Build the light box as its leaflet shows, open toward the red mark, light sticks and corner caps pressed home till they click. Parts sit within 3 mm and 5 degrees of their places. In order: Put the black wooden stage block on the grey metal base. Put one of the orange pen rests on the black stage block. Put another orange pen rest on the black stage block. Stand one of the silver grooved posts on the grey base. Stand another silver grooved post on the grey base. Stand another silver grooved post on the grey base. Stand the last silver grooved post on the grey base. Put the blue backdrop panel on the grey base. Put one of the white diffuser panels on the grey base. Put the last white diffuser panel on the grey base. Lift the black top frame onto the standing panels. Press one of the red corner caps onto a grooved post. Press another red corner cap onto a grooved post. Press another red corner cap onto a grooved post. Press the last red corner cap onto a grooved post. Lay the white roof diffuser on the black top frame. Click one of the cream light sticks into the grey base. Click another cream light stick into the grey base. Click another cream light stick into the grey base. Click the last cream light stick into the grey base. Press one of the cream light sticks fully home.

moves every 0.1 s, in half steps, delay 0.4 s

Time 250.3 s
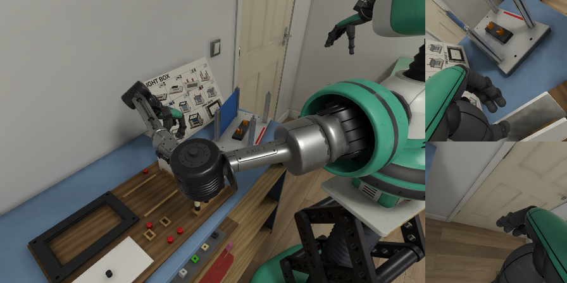C538 R627575505500600500453500588096t515488623i521606624m504606625r487607622l472604602e711536438 L465625420500600500434500425018t515469624i523436626m506437626r490460566l478461559e489582334

hold
L500500500
hold
hold
Lt500495500i500506500m500506500
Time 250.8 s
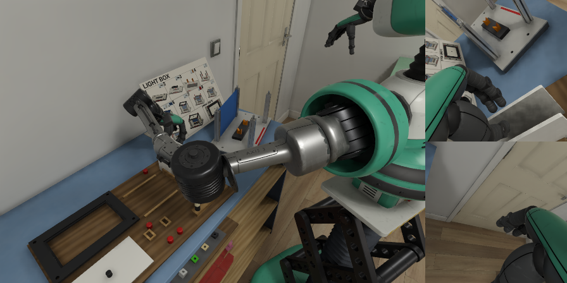C538 R627575505500600500453500588096t515488623i521606624m504606625r487607622l472604602e711536438 L464630420500600500434500425018t515469624i523436626m506437626r490460566l479461559e490583334

hold
L500500500t500495500i500506500m500506500
Lt500496500i500506500m500506500
Lt500496500i500506500m500506500
Lt500496500i500506499m500505499
Lt500498499i500503499m500502499
Lt501491497i499504498m499503498r500500498l500500499
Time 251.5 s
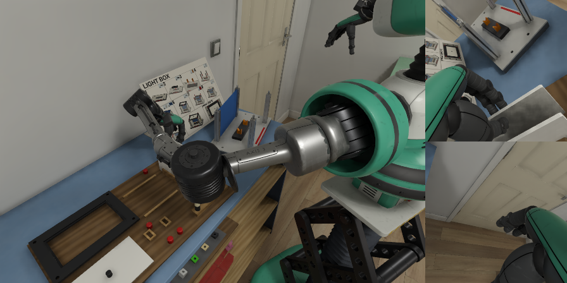C538 R627575505500600500453500588096t515488623i521606624m504606625r487607622l472604602e711536438 L464630420500600500434500425006t515464624i523443626m506443626r490460566l479461559e490583334

Lt501486495i498506498m499505497r500500497l501500497
Lt501485494i498507497m499506496r500500497
Li498508497m500507496r500500497l501499497
L500498500t502486495r500500497
L500494500m500507497r500500497l500500498
L500488500r500500497l500500498
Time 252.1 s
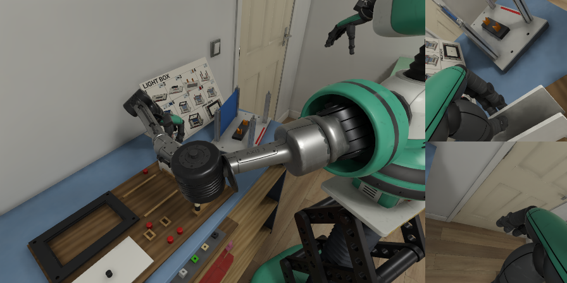C538 R627575505500600500453500588096t515488623i521606624m504606625r487607622l472604602e711536438 L464630420500600500434500425000t515462624i524447626m506447626r490460564l479461558e490583334

L500478500
L500472500r500499497l500499498
L500472500
L500472500
L500472500r500499499l500499499
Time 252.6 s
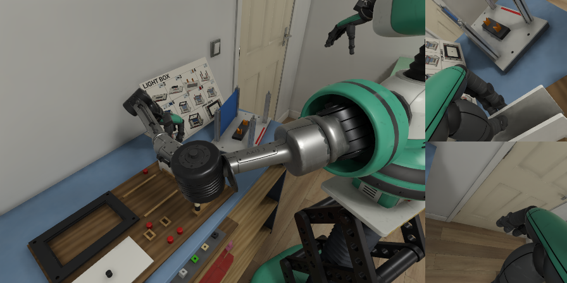C538 R627575505500600500453500588096t515488623i521606624m504606625r487607622l472604602e711536438 L464629420500600500434500425000t515462624i523448626m507447625r490460560l479460554e490583334

L501476498
L501484498
L500492500r499499499l500500499
hold
hold
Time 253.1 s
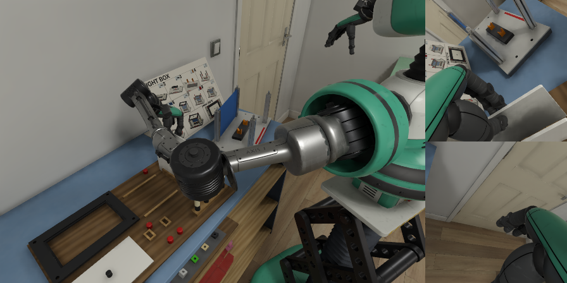C538 R627575505500600500453500588096t515488623i521606624m504606625r487607622l472604602e711536438 L464622420500600500434500425000t515462624i523448626m507447625r490459557l478459552e489581335

hold
hold
L502494501
L503486503
L507474506
